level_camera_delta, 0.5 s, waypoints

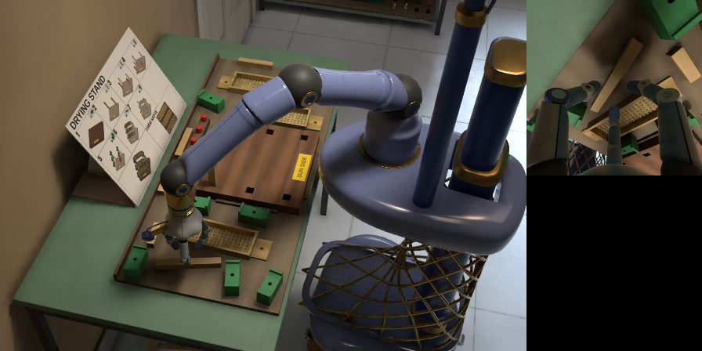R -183 1350 998, 0 100 -1, -4 1 100, 44, tips 0 -30 146, 26 14 146, -26 15 146. Base. Camera 1420, 0 74 68, 100 0 0

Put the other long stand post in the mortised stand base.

R499525503501501499499t500499500i500500500m500500500 B500500500
